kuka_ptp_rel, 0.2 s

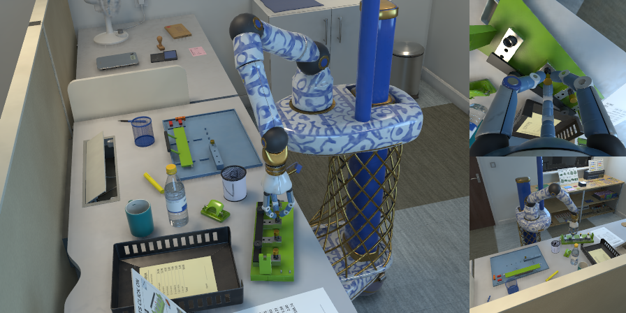R joints -24 54 40 112 -59 37 15, 295 359 85, 0 2 -100, 4 100 2, 11, tips 0 -13 147, 12 7 146, -12 7 147. Torso joints 594. Base. Camera 635 1588 1106, -15 -83 -54, -97 22 -6

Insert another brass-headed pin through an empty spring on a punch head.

PTP_REL {A1 -0.37, A2 0.46, A3 -0.53, A4 -0.13, A5 -0.47, A6 -0.45, A7 0.37}
GRIP(0.0)
SET_thumb({thumb_x 0.5, thumb_y -3.5, thumb_z 1.5})
SET_index({index_x 5.4, index_y 2.3, index_z 2.3})
SET_middle({middle_x -5.7, middle_y 3.0, middle_z 4.3})
